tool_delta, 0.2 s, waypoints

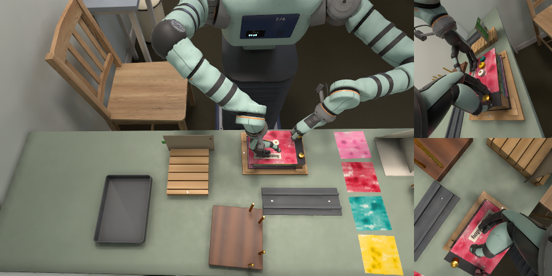R 171 791 341, 80 57 -19, -55 82 13, 35, tips 12 15 104, 20 63 105, 5 62 105. L 272 810 408, 1 100 0, 86 -1 50, 9, tips 12 -28 104, 21 -49 105, 6 -51 106. Base. Camera 883, -5 89 45, 100 5 0

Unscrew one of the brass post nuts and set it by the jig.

R500503501501499501506t500500500i500500500m500511501 L500500499500500446491t505483494i498508497m499510496 B500500500
